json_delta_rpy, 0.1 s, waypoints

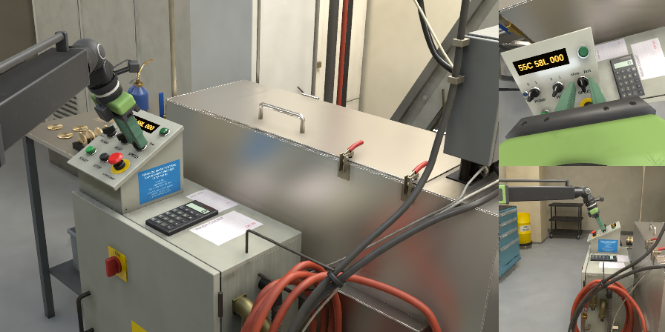R 224 982 1130, 30 36 -88, 71 -70 -4, 30. Camera 502 -502 1687, 0 92 -39, 100 1 1

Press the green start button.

{"arm": {"position": {"x": -0.7, "y": -0.7, "z": 0.5}, "rotation": {"roll": 0.0, "pitch": 0.1, "yaw": 0.0}}}
